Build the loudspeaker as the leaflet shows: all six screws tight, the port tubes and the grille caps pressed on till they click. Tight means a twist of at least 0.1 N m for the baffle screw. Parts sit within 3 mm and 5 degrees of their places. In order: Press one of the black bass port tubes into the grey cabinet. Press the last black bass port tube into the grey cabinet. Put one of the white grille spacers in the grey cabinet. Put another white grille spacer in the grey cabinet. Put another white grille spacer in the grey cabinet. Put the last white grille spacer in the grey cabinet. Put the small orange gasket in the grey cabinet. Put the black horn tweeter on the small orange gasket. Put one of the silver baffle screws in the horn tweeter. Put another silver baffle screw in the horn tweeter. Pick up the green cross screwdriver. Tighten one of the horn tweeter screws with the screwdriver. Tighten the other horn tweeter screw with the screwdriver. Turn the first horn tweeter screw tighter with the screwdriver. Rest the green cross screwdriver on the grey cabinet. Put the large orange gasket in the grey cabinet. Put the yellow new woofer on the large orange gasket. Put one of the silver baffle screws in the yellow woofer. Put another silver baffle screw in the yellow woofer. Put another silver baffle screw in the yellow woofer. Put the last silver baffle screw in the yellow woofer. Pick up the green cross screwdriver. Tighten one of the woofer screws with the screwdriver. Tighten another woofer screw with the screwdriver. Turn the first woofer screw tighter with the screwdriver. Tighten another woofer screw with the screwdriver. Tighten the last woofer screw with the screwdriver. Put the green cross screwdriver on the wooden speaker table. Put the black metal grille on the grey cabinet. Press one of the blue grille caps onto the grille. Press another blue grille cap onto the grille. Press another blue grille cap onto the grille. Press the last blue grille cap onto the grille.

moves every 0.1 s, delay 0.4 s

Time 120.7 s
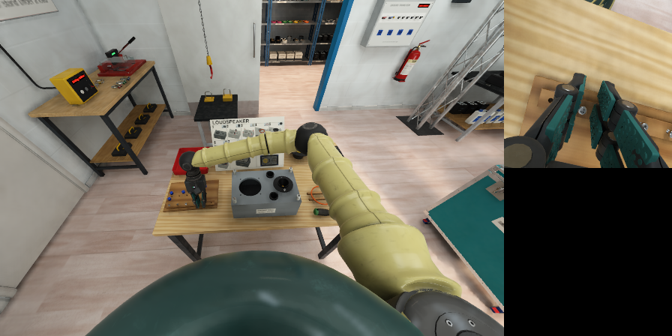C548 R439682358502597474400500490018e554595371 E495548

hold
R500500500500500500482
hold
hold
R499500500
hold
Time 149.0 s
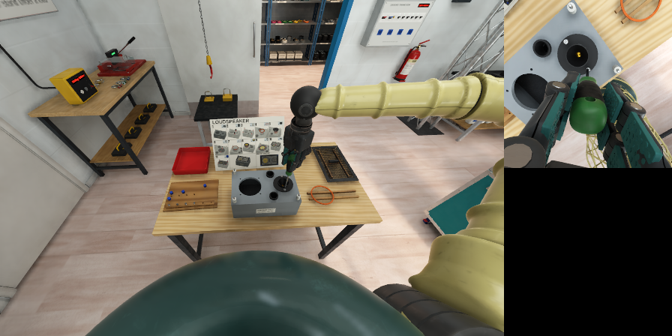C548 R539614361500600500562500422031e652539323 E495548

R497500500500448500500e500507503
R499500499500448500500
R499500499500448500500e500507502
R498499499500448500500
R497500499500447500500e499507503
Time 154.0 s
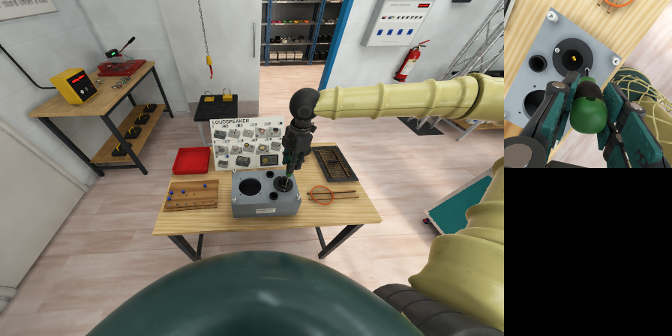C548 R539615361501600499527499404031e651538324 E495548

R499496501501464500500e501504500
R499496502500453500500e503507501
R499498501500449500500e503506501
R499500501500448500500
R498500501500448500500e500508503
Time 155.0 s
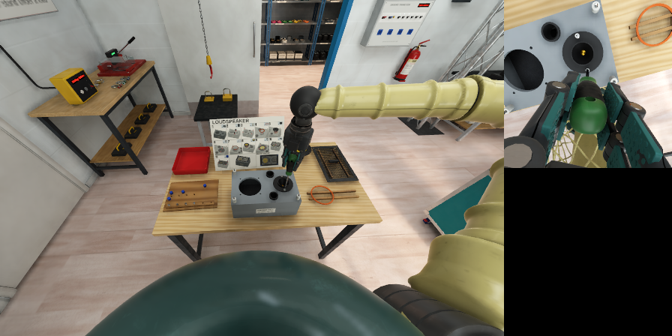C548 R539614362500600500591500460030e652541324 E495548

R498500499500447500500e501507502
R498499498500448500500
R498500498500448500500e500506502
R498500498500448500500
R499500498500447500500e501507501
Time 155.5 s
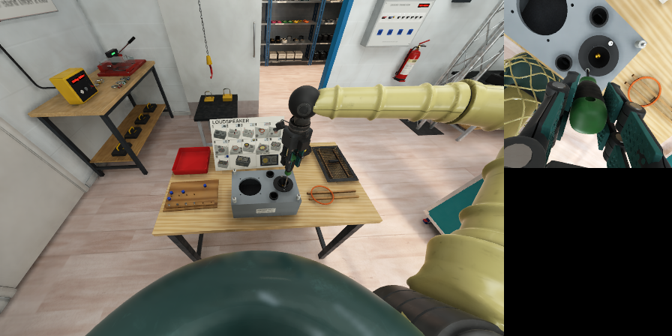C548 R538614362500600500589500545030e652544326 E495548

R499499498500447500500
R499500498500448500500e501507501
R500500498500448500500
R500500498499447500500e503507500
R500499499500447500500
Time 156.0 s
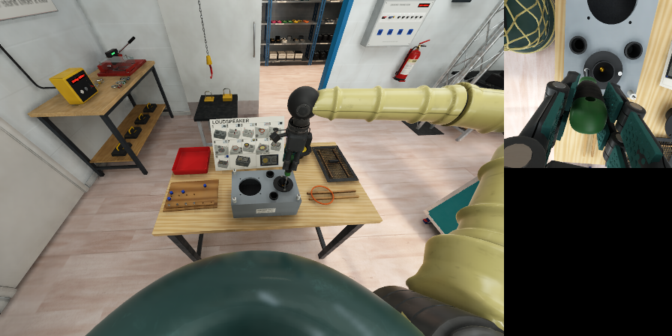C548 R537614361500600500503500600030e652547326 E495548

R501500499500448500500e502507500
R502500499500448500500
R501500499499448500500e502507500
R501500499499451500500
R500501500500469500500
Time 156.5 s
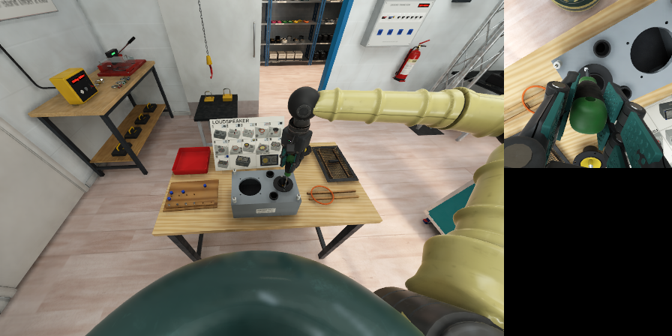C548 R537614361500600500419500558030e653550327 E495548

R500501500
R499502499500498500500
R499503500500503501500
R498503500500521501500e500502500
R498503500500541501500
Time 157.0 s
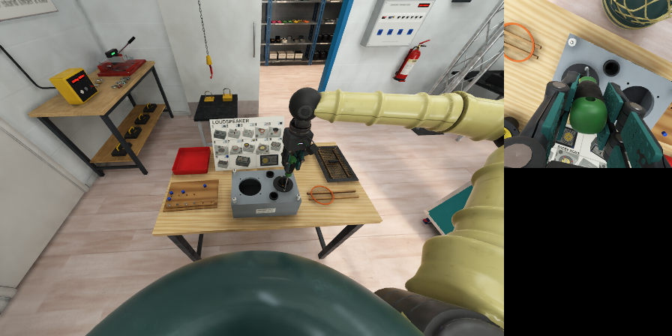C548 R538615360500600500402500480030e654553326 E495548

R498503500500550501500e500498499
R498503501500552501500
R497503501500552501500e498499501
R497503502500552501500
R498503502500552501500e499498500
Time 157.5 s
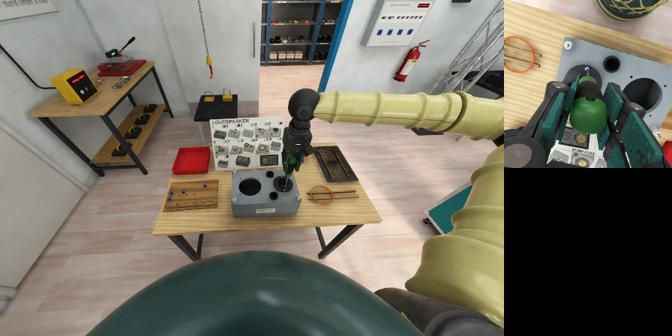C548 R538615360501600500400501506031e653552327 E495548

R499503502501552501500
R499503501501552500500e500497499
R499503501501552500500
R500503502500552500500e500497499
R501502501500552500500
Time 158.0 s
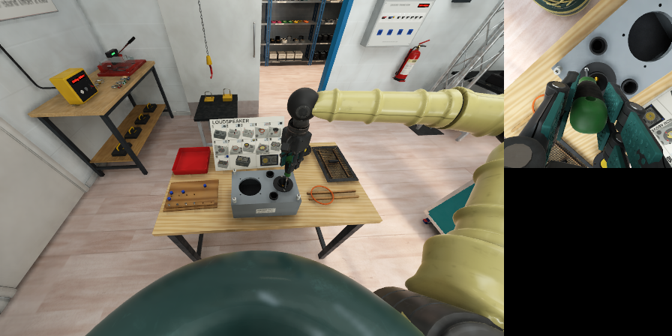C548 R537615361500600499447501585031e652549327 E495548

R501502501501552500500e501497498
R500502500500552500500
R500502501500552500500e500496499
R500502500500552500500
R500502500500552501500e501498498
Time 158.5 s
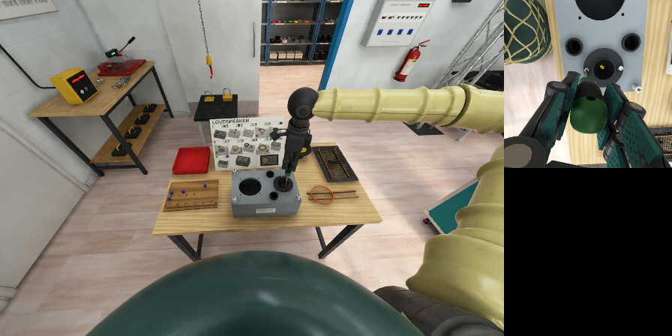C548 R538615362500600500538500592031e652546326 E495548

R501502500500552501500
R501502500500552501500e502498497
R500502499500552501500
R500502498501552501500e503498496
R499502498501552501500
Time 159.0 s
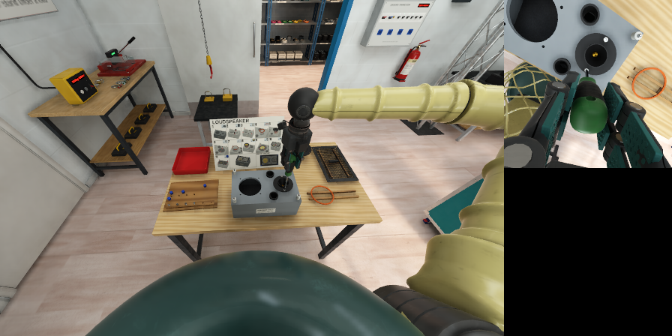C548 R538615362501600500595499531031e652544326 E495548

R500502499501552501500e501497497
R500502499501552501500
R499502499501551501500e503496496
R499502499501537501500
R499502500501517501500
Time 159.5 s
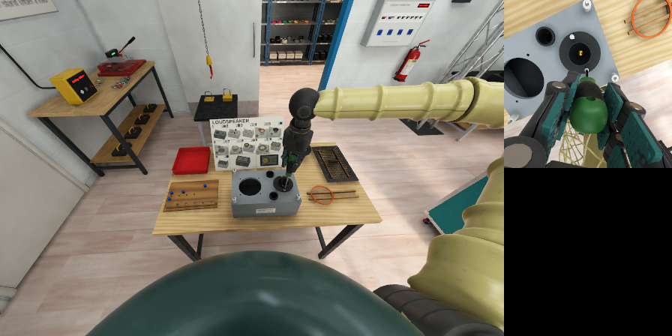C548 R539615362501600500575499433031e652541325 E495548

R500501500
hold
hold
R499499501501487500500e501504501
R499497501501469500500
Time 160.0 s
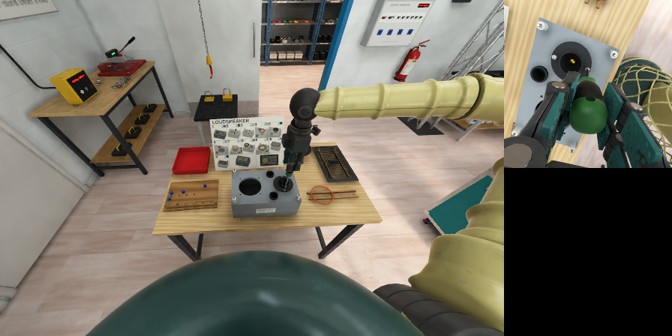C548 R539615361501600499513499401031e652538324 E495548

R499496502500456500500e501505501
R499497502500450501500e501507501
R499499501500448500500
R498500501500448500500e500506503
R497500500500448500500
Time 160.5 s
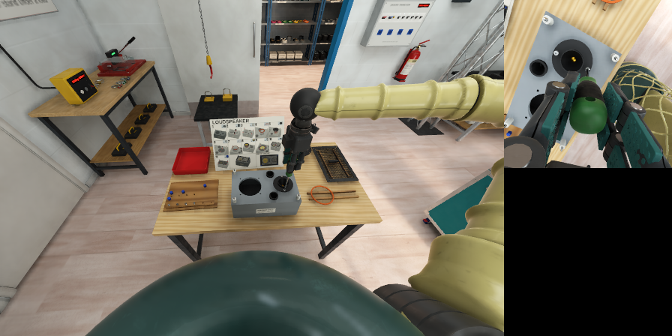C548 R539615361500600500534500406030e652539324 E495548

R497500500500448500500e499506503
R498500500500447500500
R498500500500447500500e499507503
R497499500500448500500
R498500499500448500500e501507502
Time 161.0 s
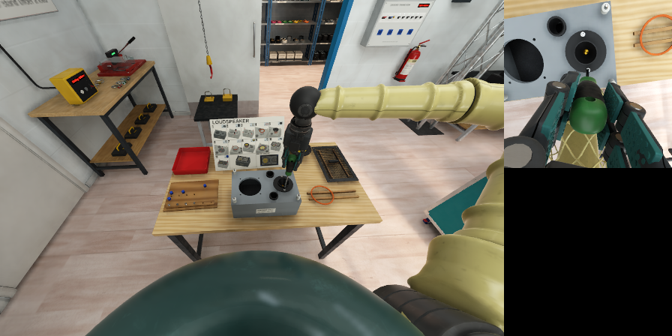C548 R539615362500600500596500473030e652542325 E495548

R498500499500447500500
R498500499500447500500e501507502
R498500498500448500500
R499500498500448500500e501507501
R499499498500448500500
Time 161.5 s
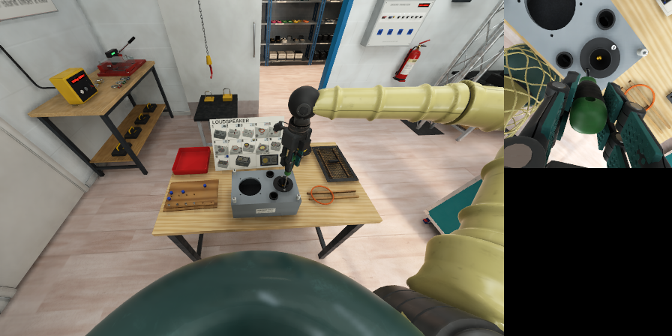C548 R538614362500600500582500557030e652545326 E495548

R499500498500448500500e501506501
R500499498500447500500
R500500498500447500500e501506500
R500500498500448500500
R501500498499448500500e502508500
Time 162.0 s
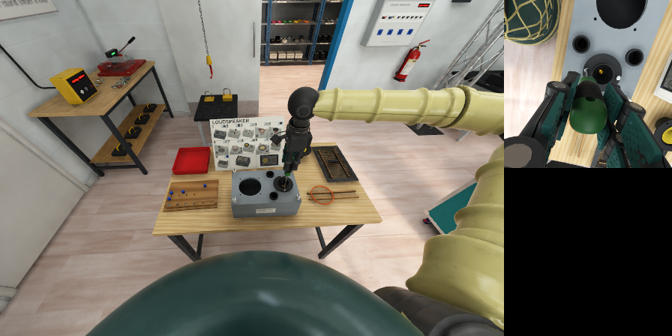C548 R537615361500600500490500599030e652548327 E495548

R501500499500448500500
R501500499500447500500e502507500
R501500499500448500500
R501500500500463500500
R500500500500484500500
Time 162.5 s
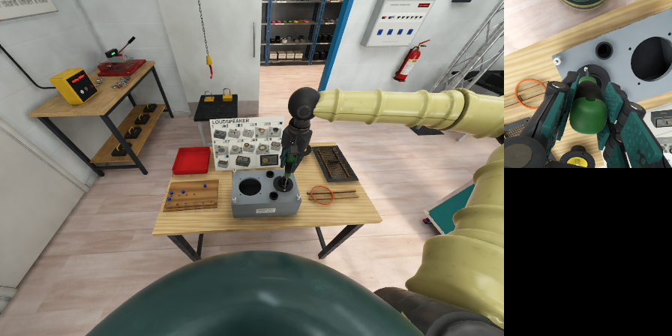C548 R538614360500600500412500547030e653551327 E495548

R500502500
R499503500
R498503500500515500500e500503501
R498502500500536501500
R498502500500548501500e499500500
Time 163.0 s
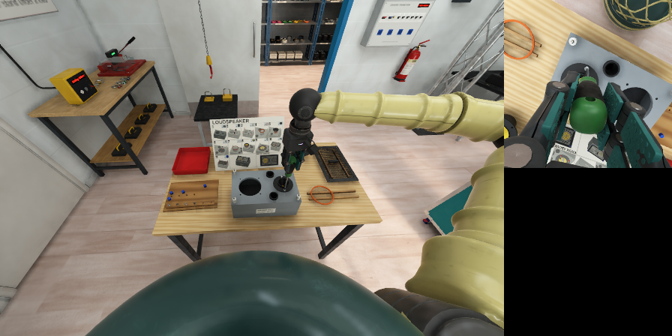C548 R538615360500600500403500477030e654553326 E495548

R498502501500551501500
R497502501500552501500e499497500
R498502501500552501500
R498502501501552500500e499497500
R498502501501552500500
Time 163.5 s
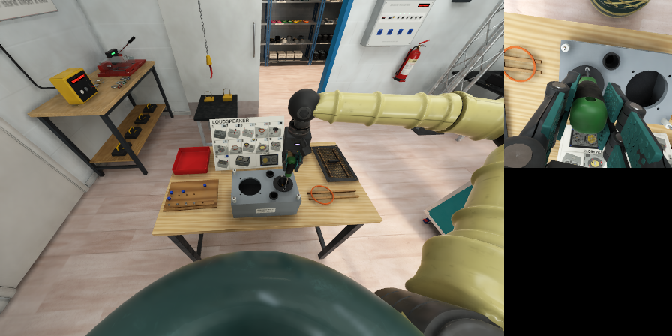C548 R538615360501600500402501519031e653553327 E495548

R499502502501552501500e500498499
R500502502501552501500
R500502502501552501500e500496498
R499502501501552500500e499497500
R499502501500552500500
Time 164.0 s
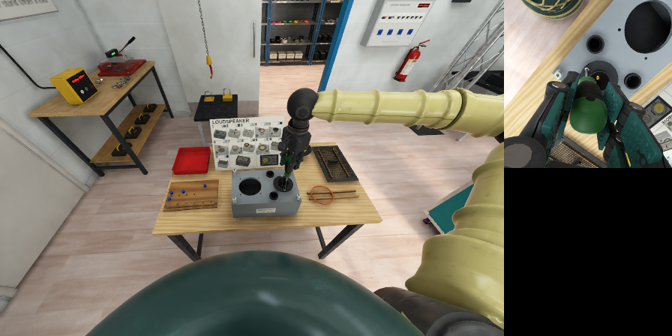C548 R537615361501600500459500591031e652549327 E495548

R500502501500551500500e501495498
R501502501500551501500
R501502500501552501500e501498497
R500502500500552501500
R500502500500552501500e500498498
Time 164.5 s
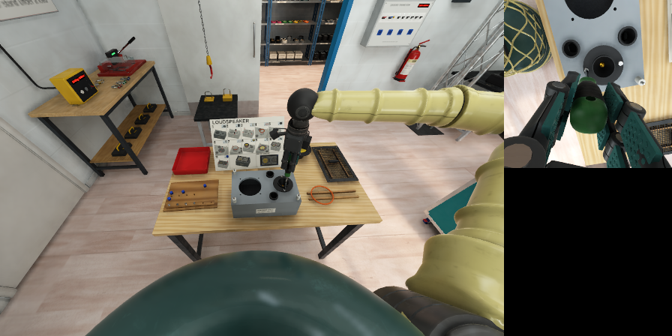C548 R538616362501600500542500591031e652547327 E495548

R500502499500552501500
R500502499501552501500e502498497
R500502499501552501500
R500502499500552501500e502498497
R500502499501552501500
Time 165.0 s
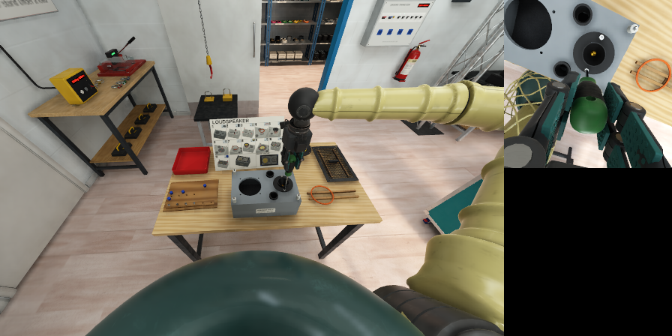C548 R539615362501600500600499509031e652544326 E495548

R500502498501552501500e502497496
R499502498501552501500
R499502499501542501500e502498497
R499502500501522501500
R500502500
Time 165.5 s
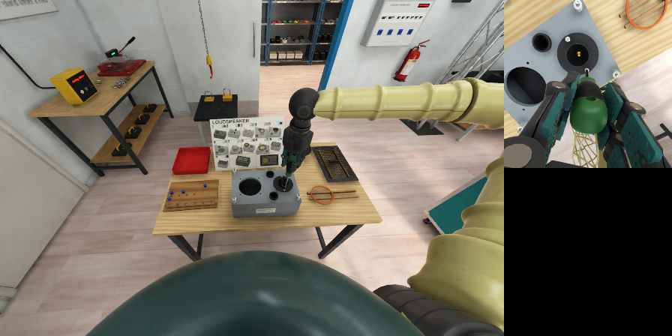C548 R539616362501600499565499424031e652541325 E495548

hold
hold
R499499501501482500500
R499496502500463500500e502502500
R499496502500453500500e502506501
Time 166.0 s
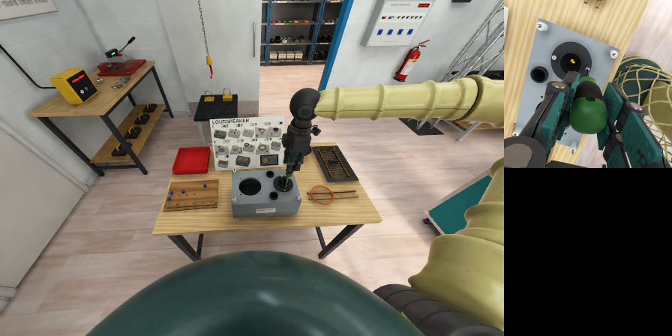C548 R539615361500600499513499401031e652540324 E495548

R499498501501449501500e501507501
R499500500500448500500e501507502
R498499501500448500500
R497500501500447500500e499506503
R497500500500447500500
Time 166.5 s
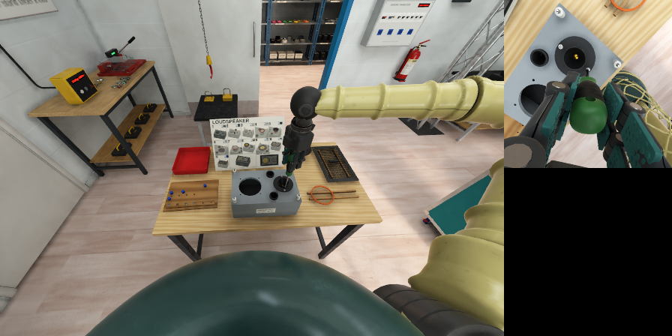C548 R539614362500600500554500416030e653541324 E495548

R497500500500448500500e498506504
R498499500500448500500
R498500500500447500500e501507502
R498500499500447500500
R498500498500448500500e500506502
